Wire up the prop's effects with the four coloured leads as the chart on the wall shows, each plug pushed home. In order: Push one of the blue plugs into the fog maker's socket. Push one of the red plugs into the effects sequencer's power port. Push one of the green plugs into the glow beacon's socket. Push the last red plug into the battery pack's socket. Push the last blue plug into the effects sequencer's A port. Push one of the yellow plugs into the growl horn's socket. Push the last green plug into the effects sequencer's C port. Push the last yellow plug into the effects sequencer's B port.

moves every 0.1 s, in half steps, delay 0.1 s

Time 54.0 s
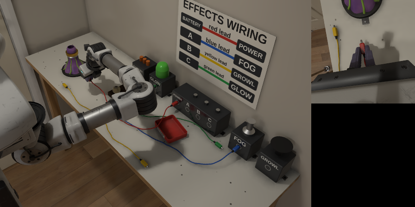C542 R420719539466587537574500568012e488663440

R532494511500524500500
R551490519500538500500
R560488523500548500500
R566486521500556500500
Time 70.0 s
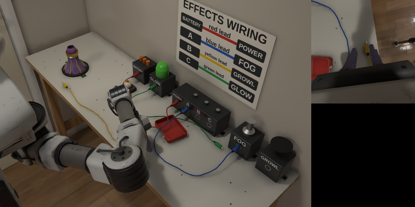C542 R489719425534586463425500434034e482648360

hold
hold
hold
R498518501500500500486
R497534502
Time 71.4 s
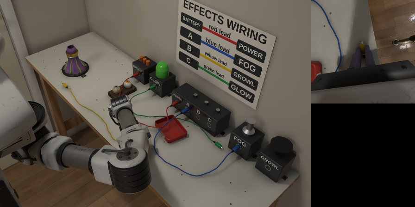C542 R488728424532587462424500435012e484651361

R500466500
R502454499
R502458499
R502474499
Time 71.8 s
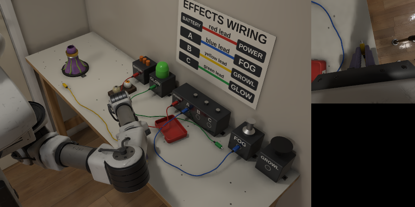C542 R488722424532587462424500435012e483648360

R500490500
hold
hold
R517488497499492498500
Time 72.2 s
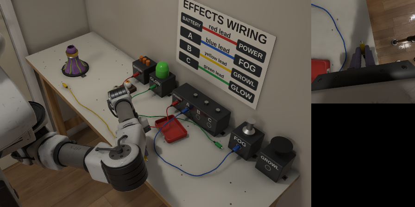C542 R488719424532587462424499435012e482646359

R537474492499484498500
R566462486500472500500
R589460482502462499500
R608472478502454499500
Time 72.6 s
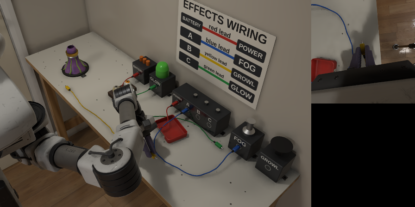C542 R498713422537587467434499425012e478644355

R617488477500448500500
R619498478500444500500
R615502478501444497500
R611502479501444497500
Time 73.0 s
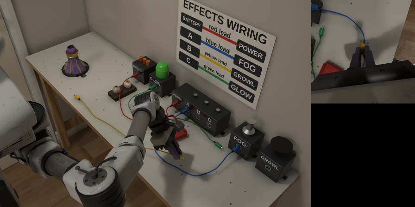C542 R522711417546587483466499406012e470646343

R608502478501444497500
R609502475502442499500
R610500474502442499500
R612498478502444499500
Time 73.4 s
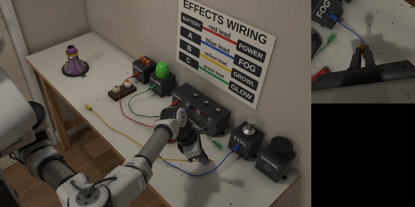C542 R544711412549587503506500400012e465653336

R613500479502446499500
R615504478502446499500
R613508479501448497500
R606522479501454497500
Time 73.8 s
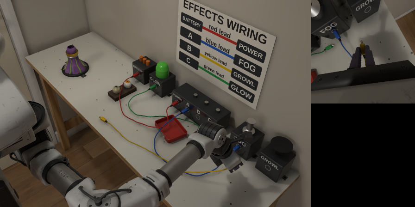C542 R568711408544587522544500410012e469662338

R595534483500460500500
R571536495500474500500
R550526510499486498500
R525514511
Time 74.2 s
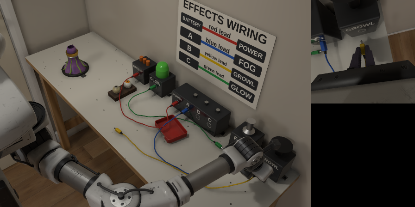C542 R585717405538587532564500423012e479671348

R510504506500498500500
hold
hold
R499502503
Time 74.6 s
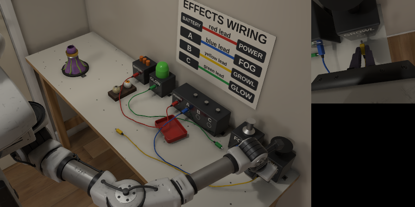C542 R587718406538587532565500424012e482672352

hold
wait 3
R508502505
R515504510
R519504512
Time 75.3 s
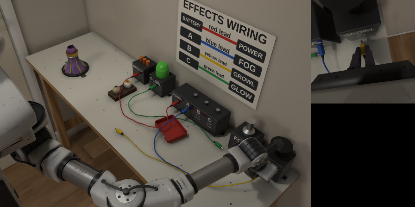C542 R588718406538587532565500424012e482672353

R518504510
R516502511
R514500512
R514504512
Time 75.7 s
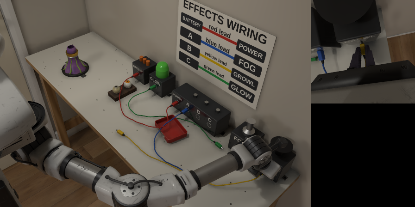C542 R591718408537587532565500424012e485672357

R514504512
R512504509
hold
R504504502
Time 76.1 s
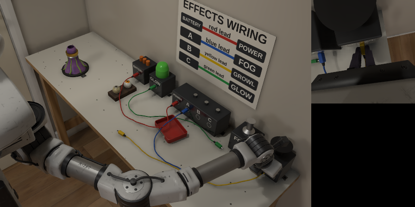C542 R592718409537587532565500424012e486672359

R497504499
R496504498
hold
hold
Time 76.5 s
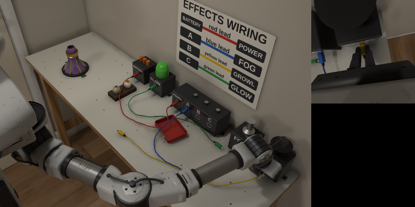C542 R592718409538586532565500424012e485672357

R497504499501500502514
R497504499501500502512
hold
hold
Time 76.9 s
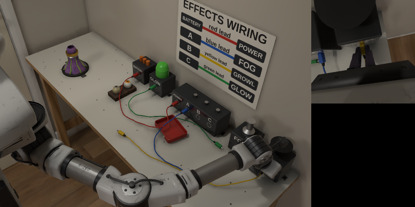C542 R592718409539586533565500424013e485673357

hold
hold
R494490497
R484474493
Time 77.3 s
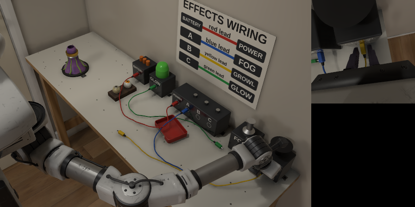C542 R592719409538586533565500424024e485673357

R467462503500510500500
R447458524502530503505
R434466546505544504500
R432480559508552505500
